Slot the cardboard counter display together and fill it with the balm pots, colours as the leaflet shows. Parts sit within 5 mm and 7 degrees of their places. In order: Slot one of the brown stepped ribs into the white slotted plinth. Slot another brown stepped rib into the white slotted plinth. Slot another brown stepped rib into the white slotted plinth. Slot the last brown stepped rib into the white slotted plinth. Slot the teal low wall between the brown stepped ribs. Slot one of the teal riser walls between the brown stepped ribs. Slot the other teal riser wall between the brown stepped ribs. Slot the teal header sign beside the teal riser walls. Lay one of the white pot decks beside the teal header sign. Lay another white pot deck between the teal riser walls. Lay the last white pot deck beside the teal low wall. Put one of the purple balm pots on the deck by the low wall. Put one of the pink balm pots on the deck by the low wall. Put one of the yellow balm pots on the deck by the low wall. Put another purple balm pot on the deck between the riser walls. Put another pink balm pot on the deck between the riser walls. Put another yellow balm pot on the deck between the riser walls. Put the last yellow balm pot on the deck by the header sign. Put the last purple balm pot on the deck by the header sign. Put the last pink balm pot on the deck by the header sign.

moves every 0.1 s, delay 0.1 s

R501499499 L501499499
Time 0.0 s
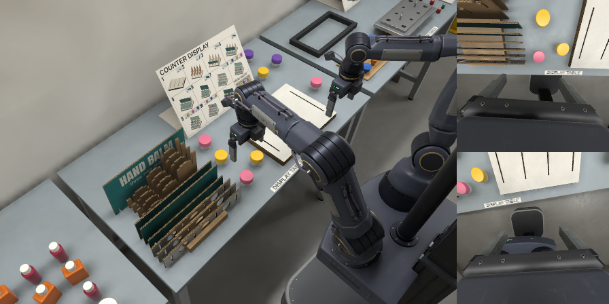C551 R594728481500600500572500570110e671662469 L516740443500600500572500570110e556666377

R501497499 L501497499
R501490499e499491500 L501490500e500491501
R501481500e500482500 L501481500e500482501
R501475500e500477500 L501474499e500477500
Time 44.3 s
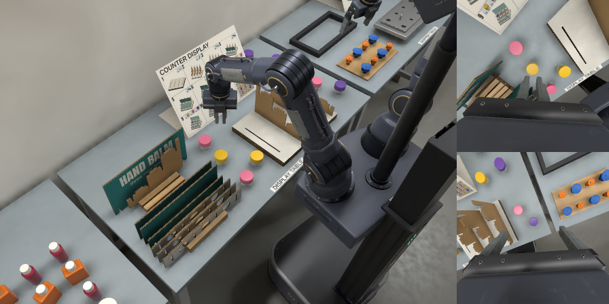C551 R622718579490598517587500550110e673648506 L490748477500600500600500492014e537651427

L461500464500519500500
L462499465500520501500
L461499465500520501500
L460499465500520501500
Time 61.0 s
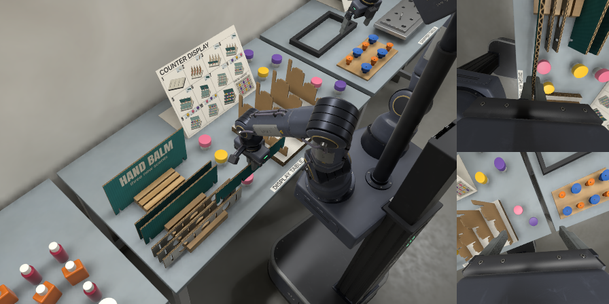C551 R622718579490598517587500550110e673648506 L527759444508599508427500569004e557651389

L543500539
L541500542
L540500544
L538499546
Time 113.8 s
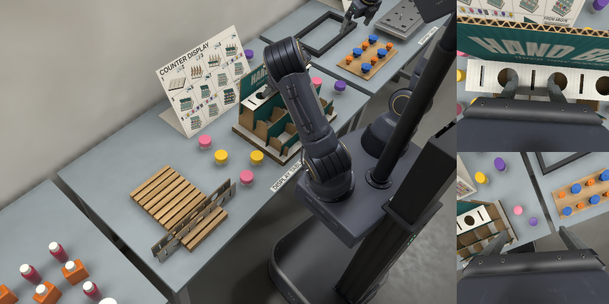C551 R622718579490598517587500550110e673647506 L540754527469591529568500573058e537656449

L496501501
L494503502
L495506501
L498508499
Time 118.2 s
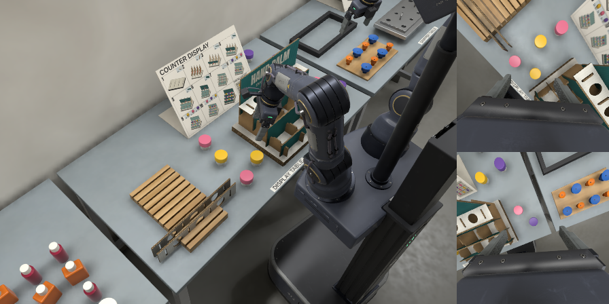C551 R622718579490598517587500550110e673647506 L524742467478598501489496599091e556648399

L495499491509485490500
L495499492509486490500
L495499492510486491500
L494499492510485491500
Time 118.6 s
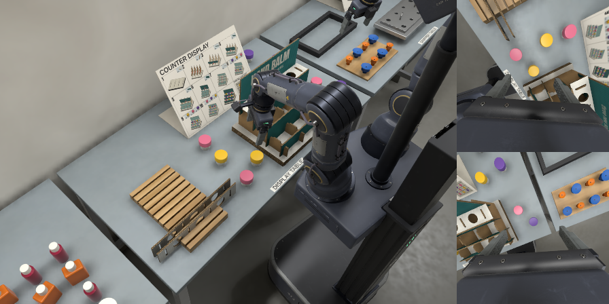C551 R622718579490598517587500550110e673647506 L522742464491599511467486593091e560648395

L494499492509485491500
L493498493510486491500
L493499493510486490500
L492499493510486490500
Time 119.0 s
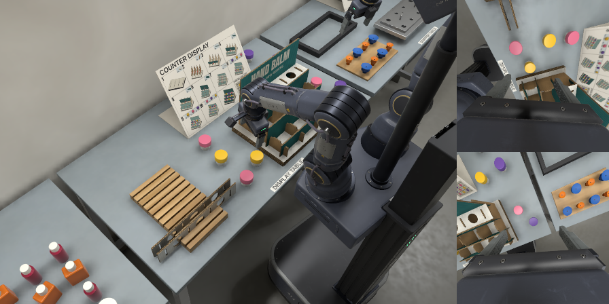C551 R622718579490598517587500550110e673647506 L519742460501596527443479580091e563648393

L492499494509485491500
L492498494510485491500
L492498493510486490500
L491499493510486490500
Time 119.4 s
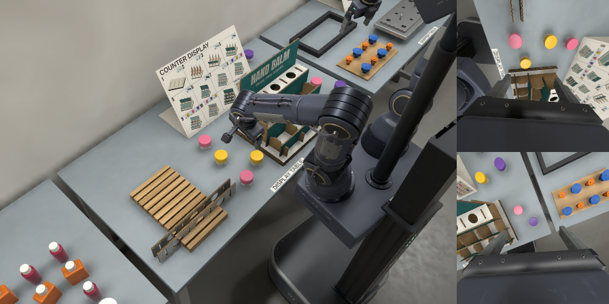C551 R622718579490598517587500550110e673647506 L515742458507592539427478565091e564648393

L492499494509486491500
L492499493509485491500
L492499493510485490500
L492500493510485490500
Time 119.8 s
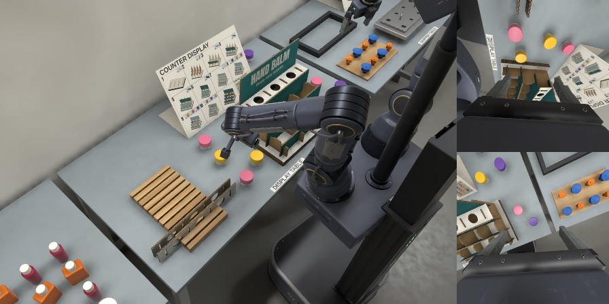C551 R622718579490598517587500550110e673647506 L511741455509583555411482542091e563647395

L492500493510485490500
L492500493510485490500
L492500493510486491500
L492500492509486491500
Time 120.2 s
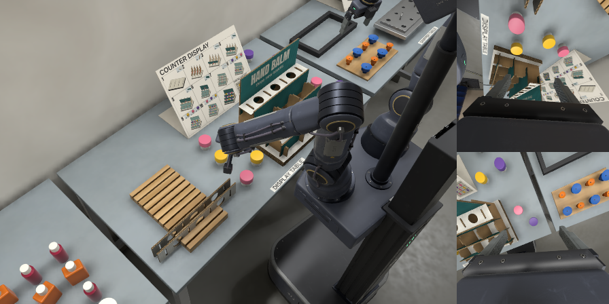C551 R622718579490598517587500550110e673647506 L508741453507573568403491520091e561647398

L492501491509485491500
L488504484509484493500
L484509476508483496500
L481514468506482499500
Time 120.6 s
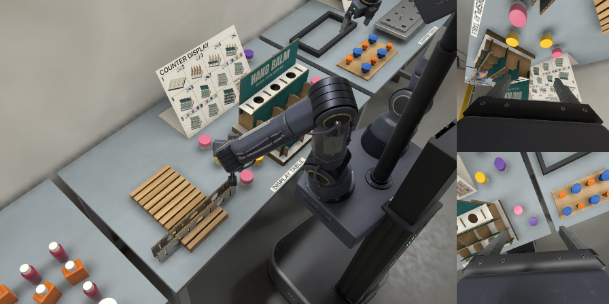C551 R622718579490598517587500550110e673647506 L504743448499564577400499500091e555647402

L481519463504481501500
L483523459504481501500
L485525457504480501500
L486526458504480502500
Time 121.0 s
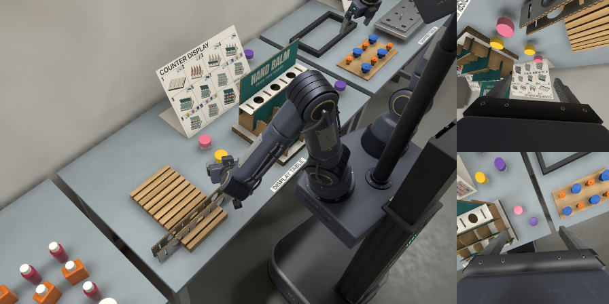C551 R622718579490598517587500550110e673647506 L496751432478559578404500473091e541650409

L487528460504480502500
L489531465505481502500
L492534470505481502500
L496539477506481504500
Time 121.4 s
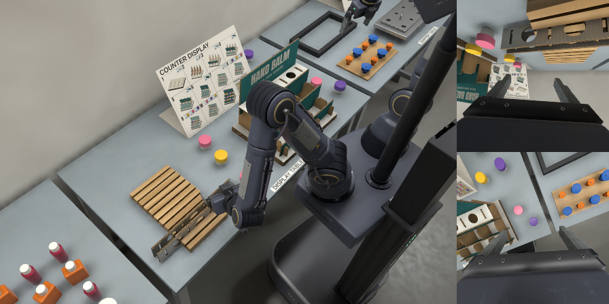C551 R622718579490598517587500550110e673647506 L491763417455553572415500447091e519665409

L499541483506482505500
L502540488505484505500
L503533492504487504500
L502519496
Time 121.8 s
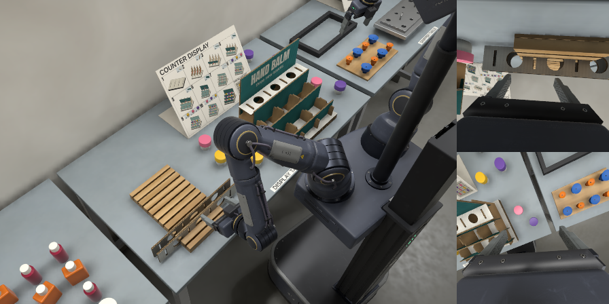C551 R622718579490598517587500550110e673647506 L490780410436544563430500428091e504687399

L501505498501498501500
L501499500
hold
L500500501
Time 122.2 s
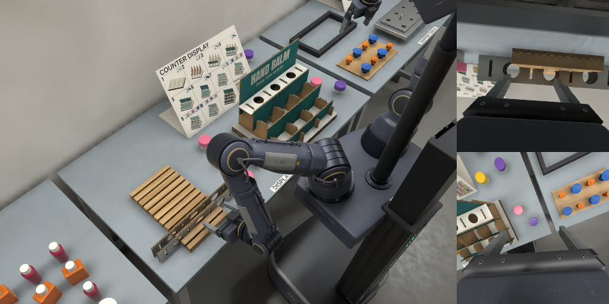C551 R622718579490598517587500550110e673647506 L491783409433542561433500426091e503689398

L495504507
L490508514
L488509516500499499500
L488508514500499499460e495505512
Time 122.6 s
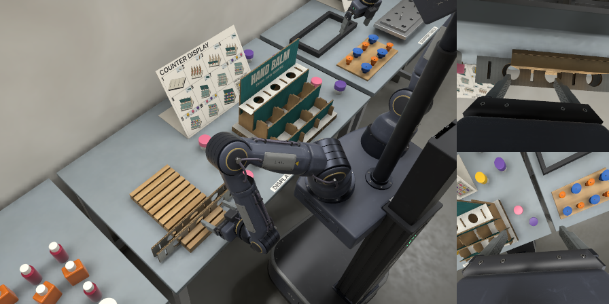C551 R622718579490598517587500550110e673647506 L488785413433542561433500426091e501691401

L493505508500500500460e496504509
L497502503500500500460
L500499500500500500460
L501498500500500500460
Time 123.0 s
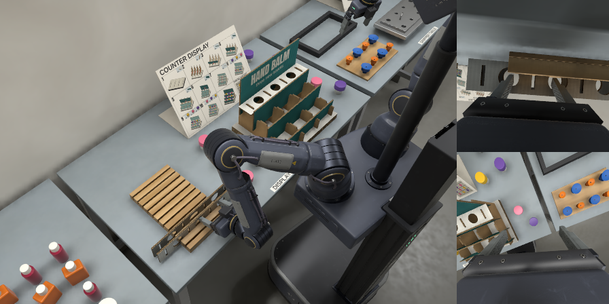C551 R622718579490598517587500550110e673648506 L484788416433543560434500425065e500691403

L501499500500500501460
L501500500500500501490
L501500499500500500490
L501499499500500500490
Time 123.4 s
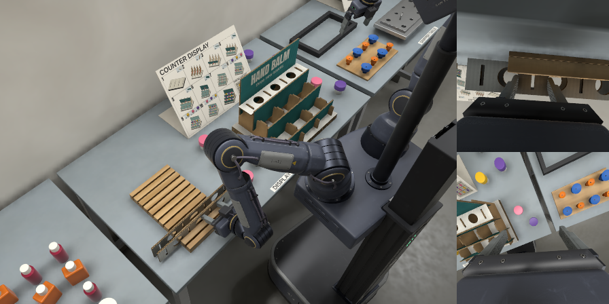C551 R622718579490598517587500550110e673648506 L485787416432542560433500425058e500692403

hold
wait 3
L502499500
hold
hold
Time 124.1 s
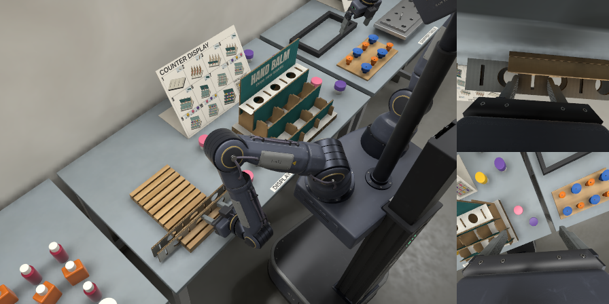C551 R622718579490598517587500550110e673648506 L485787416432542560433500425058e500692403

L501500500
hold
L501497500
L501486500
L501472500
L502461499
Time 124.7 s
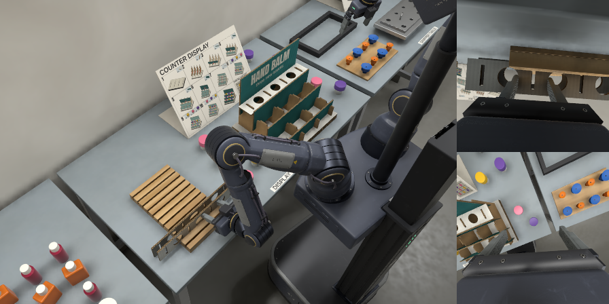C551 R622718579490598517587500550110e673648506 L485782416432542560434500425058e503685404

L504456499500501500500
L508457498499506498500
L513459498496511497500
L518465499494515496500
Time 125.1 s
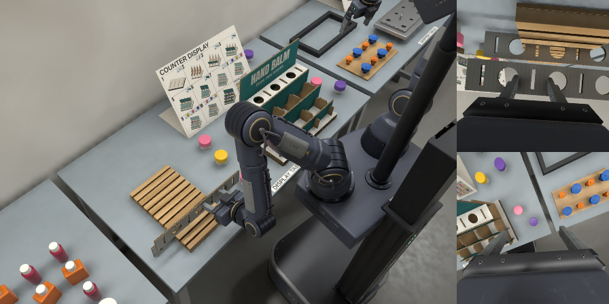C551 R622718579490598517587500550110e673648506 L488765416438546564428500431058e519665406

L522467501493517495500
L523471504493518494500
L522475507493518495500
L518483508492518497500
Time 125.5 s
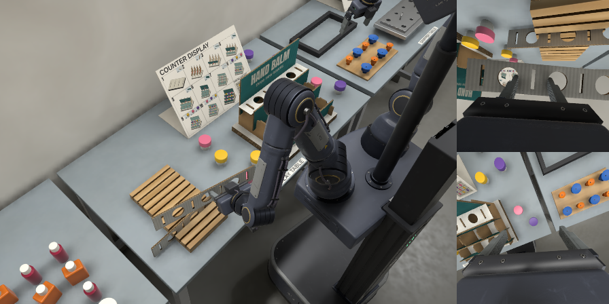C551 R622718579490598517587500550110e673648506 L496753418458556572413500450058e541651406

L515488508491518499500
L512492509491518500500
L512493510491518500500
L511494511491518500500
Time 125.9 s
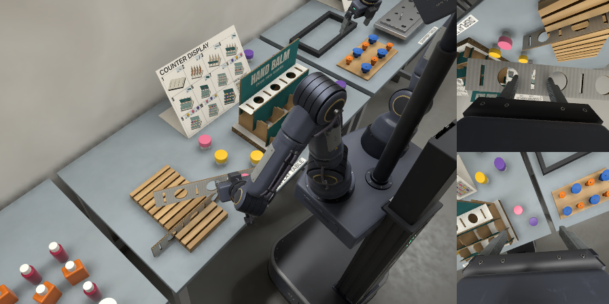C551 R622718579490598517587500550110e673648506 L502749422478566572403496474058e554647403

L511494511491517501500
L512495512491517501500
L512495513491517501500
L511496514491517500500
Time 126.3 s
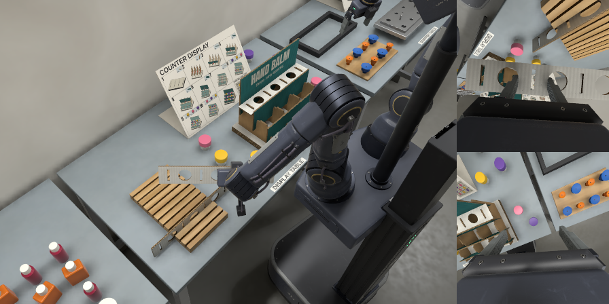C551 R622718579490598517587500550110e673648506 L506747427494575566400493499058e562646400

L512497514491518500500
L512497513491518500500
L512497513491517500500
L513497513491517500500
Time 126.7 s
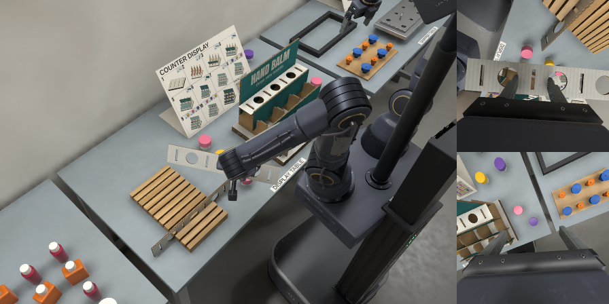C551 R622718579490598517587500550110e673648506 L511746433510583554403495526058e565646399

L513498512491517501500
L513498511491517501500
L513498511491518501500
L513498511493518503500
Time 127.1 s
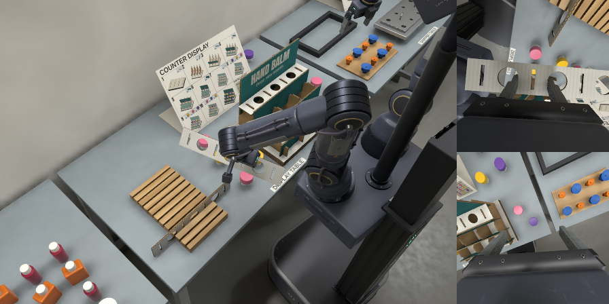C551 R622718579490598517587500550110e673648506 L516745438521590539413499549058e565647397

L512499511495517506500
L512499511496517508500
L512499511496517508500
L512499510496517508500
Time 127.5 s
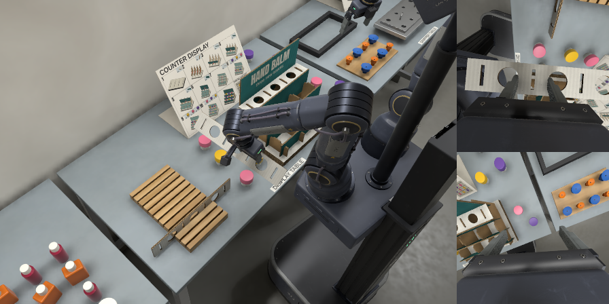C551 R622718579490598517587500550110e673648506 L521745443520594527428495570058e567647395

L512500510497517508500
L513500510497517508500
L513500510496518509500
L513500509496517509500
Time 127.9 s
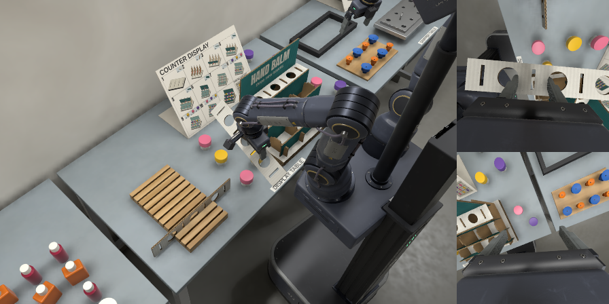C551 R622718579490598517587500550110e673648506 L526745447514598517449492585058e568648393

L513501509496517508500
L513501510497517508500
L512501510497517508500
L511501511497517508500
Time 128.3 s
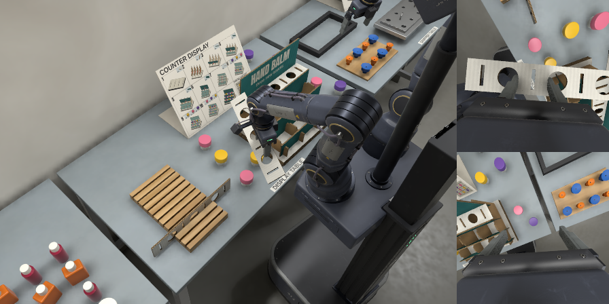C551 R622718579490598517587500550110e673648506 L531745452505599509472492596058e568649391

L511501511496518508500
L510501512496518509500
L510501512496517509500
L510502514497517508500
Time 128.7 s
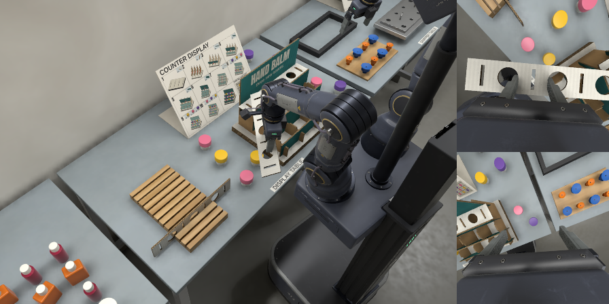C551 R622718579490598517587500550110e673648506 L535746457494600503498497600058e565649392

L511502518498517508500
L514504527500518508500
L517506537503518508500
L516509544504518508500
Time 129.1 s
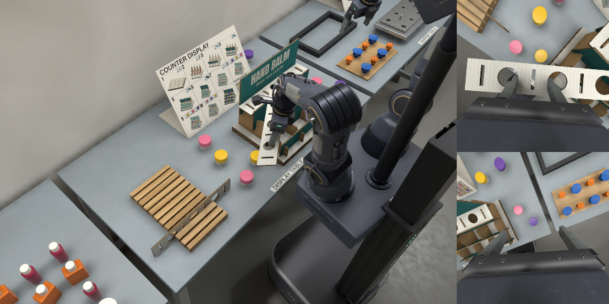C551 R622718579490598517587500550110e673648506 L540748468483598505523499597058e556648399

L513509546505517508500
L512510547505517508500
L512509548505517508500
L512509548504518508500
